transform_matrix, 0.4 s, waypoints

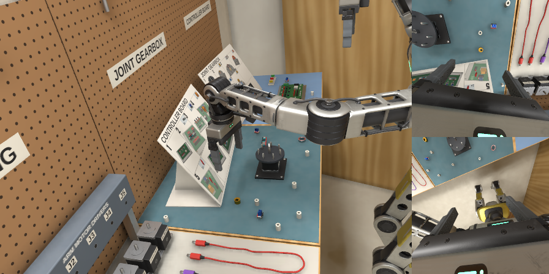R 274 53 441, 0 0 -100, 0 -100 0, 110. L 569 324 187, 0 0 -100, 18 98 0, 108. Base. Camera 211 1042 728, 44 -75 -50, -90 -41 -18
right matrix: 1.000 0.000 0.001 0.274 0.000 -1.000 0.001 0.053 0.001 -0.001 -1.000 0.441; gripper: 0.110
left matrix: -0.984 0.177 0.001 0.569 0.177 0.984 -0.001 0.324 -0.001 -0.001 -1.000 0.187; gripper: 0.108
base: 0.000 0.000 0.000

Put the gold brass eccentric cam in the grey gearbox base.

right matrix: 1.000 0.000 0.000 0.274 0.000 -1.000 0.000 0.053 0.000 0.000 -1.000 0.440
left matrix: -0.984 0.176 -0.001 0.568 0.176 0.984 0.000 0.324 0.001 0.000 -1.000 0.047; gripper: 0.036
